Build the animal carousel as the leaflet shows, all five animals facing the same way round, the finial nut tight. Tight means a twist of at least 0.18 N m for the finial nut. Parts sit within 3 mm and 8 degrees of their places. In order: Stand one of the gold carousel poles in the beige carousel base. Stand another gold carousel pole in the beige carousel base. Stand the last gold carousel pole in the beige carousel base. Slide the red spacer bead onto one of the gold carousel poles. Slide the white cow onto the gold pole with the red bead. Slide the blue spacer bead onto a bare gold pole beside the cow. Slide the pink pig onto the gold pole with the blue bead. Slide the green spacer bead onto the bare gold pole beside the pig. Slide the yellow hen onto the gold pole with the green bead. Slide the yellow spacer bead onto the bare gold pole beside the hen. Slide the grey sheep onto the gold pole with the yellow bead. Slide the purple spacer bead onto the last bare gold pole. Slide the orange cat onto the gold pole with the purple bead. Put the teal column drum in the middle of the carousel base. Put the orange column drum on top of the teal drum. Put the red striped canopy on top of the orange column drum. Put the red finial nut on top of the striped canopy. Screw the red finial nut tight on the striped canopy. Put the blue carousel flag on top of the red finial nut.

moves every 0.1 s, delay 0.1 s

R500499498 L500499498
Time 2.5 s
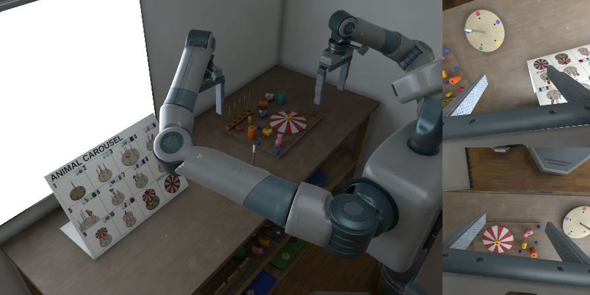C539 R590698561500600500427500432128e665667576 L478692516500600500427500432128e466660440

R500497499 L500497499
R500491499e498493500 L500491499e501493502
R500483499e498485500 L500483499e501485501
R500475498e497479500 L500475498e501478502
R500470498e496475501 L500471497e501475502
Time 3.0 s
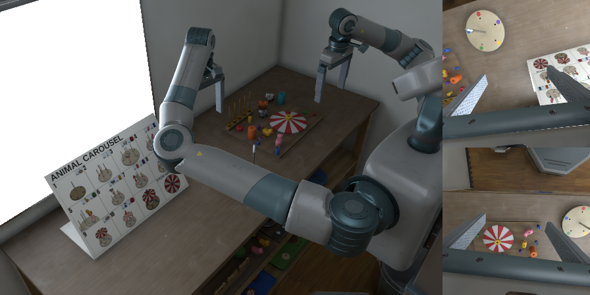C539 R590694562500600500427500432128e665663576 L478688516500600500427500432128e466655440

R500469498e497473501 L500470498e501473502
R500471498e498473500 L500472499e501473502
R500472498e498474500 L500472499e501474502
R500472498e498474500 L501472498e501474502
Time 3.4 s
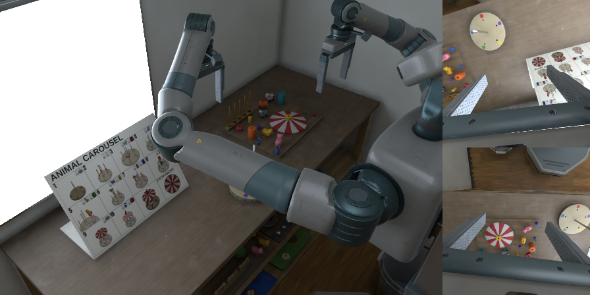C539 R590683561500600500427500432128e664652576 L478678516500600500427500432128e466645440

R500474499e498476500 L501474498e501476502
R500475498e498478500 L500476498e500476501
R500475498e498477500 L500476498e500476501
R500476498e499476500 L500476498e500476501
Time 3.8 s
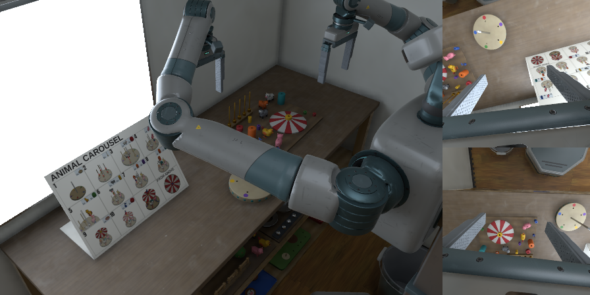C539 R590674561500600500427500432128e664643576 L478669516500600500427500432128e466636440

R500480499e500478500 L500480498e500480501
R500488499 L500488499e500487500
L500495499e501495502
hold
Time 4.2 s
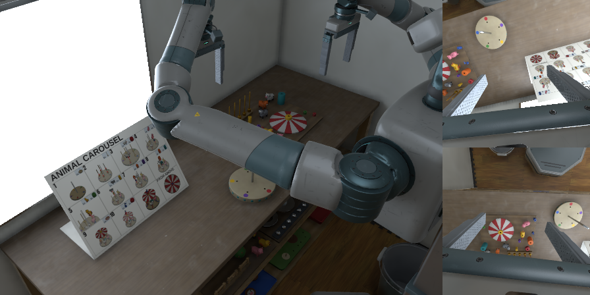C539 R590668561500600500427500432128e665638576 L478663516500600500427500432128e466630440

hold
hold
hold
hold
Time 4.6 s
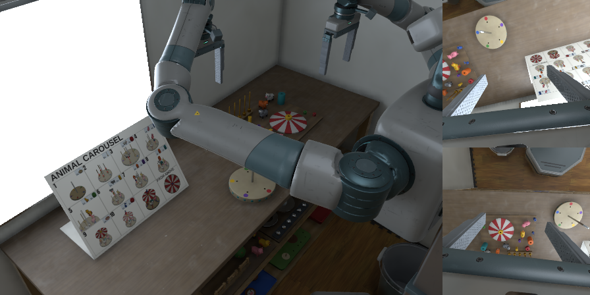C539 R590668562500600500427500432128e665638576 L478663516500600500427500432128e466630440

B503498506
B510494521
R499499499 B518489539
B525486552
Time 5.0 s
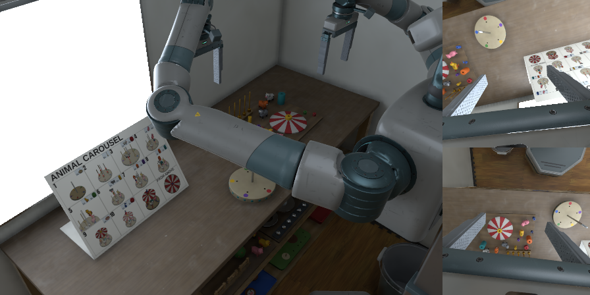C539 R584668563499600500430500429128e654638583 L474662513500600500430500429128e464630435

B529484560
B530484562
B528485558
B522488546
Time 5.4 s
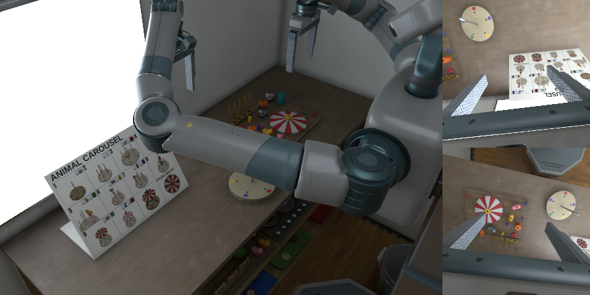C539 R553669569500600499443500418128e619638601 L454663501500600499443500418128e459630421

B514492530
B505497513
hold
hold
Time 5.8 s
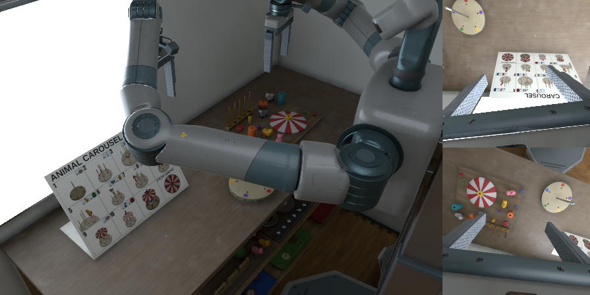C539 R541668569500600500450500414128e609637605 L447663494500600500450500414128e458630416

hold
hold
hold
hold
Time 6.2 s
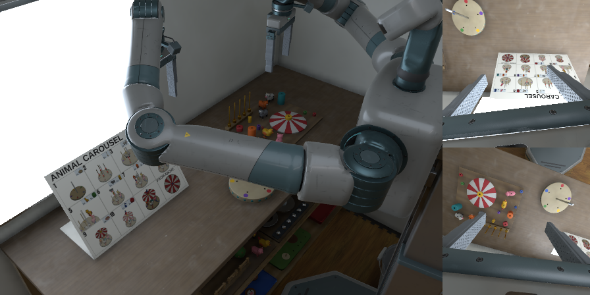C539 R541668569500600500450500414128e609638605 L447663493500600500450500414128e458630417

hold
hold
hold
hold
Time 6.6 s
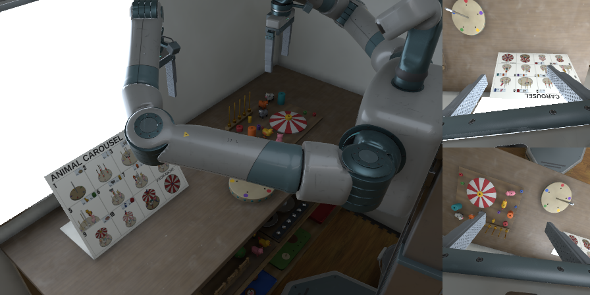C539 R541668569500600500450500414128e609638605 L448662493500600500450500414128e458630417

R499500499500501500493 L500500497
R494506503500505500500e498499499 L502500488500498500500e498497490
R488514509500510500462e500496500 L504501475500497500500e496493474
R477526517500518500500e501493500 L507501458500494500500e495485453
